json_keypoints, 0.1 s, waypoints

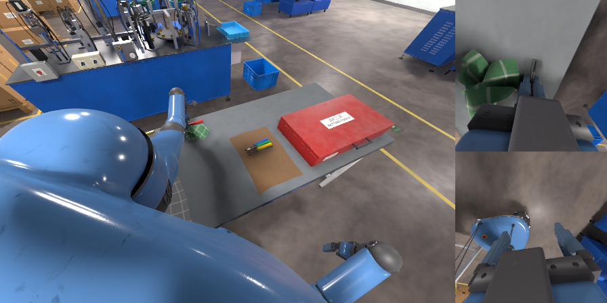R 342 -353 747, 0 0 -100, 0 -100 0, 94. L 544 637 812, -1 0 -100, 54 84 0, 8. Base. Head 32 55. Camera 91 38 1520, 49 30 -82, 53 -85 0
{"right": {"points": [342.1, -352.6, 867.3, 342.0, -295.6, 747.3, 342.0, -409.6, 747.3]}, "left": {"points": [545.1, 636.8, 932.3, 552.1, 648.8, 812.3, 536.9, 625.0, 812.3]}, "base": [0.0, 0.0, 0.000], "head": [0.560, 0.960]}

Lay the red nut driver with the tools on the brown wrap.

{"right": {"points": [341.8, -352.3, 867.8, 341.7, -295.3, 747.8, 341.7, -409.3, 747.8]}, "left": {"points": [544.8, 636.3, 932.8, 551.3, 647.9, 812.8, 537.2, 625.6, 812.8]}, "base": [-0.2, -0.4, 0.000], "head": [0.555, 0.960]}
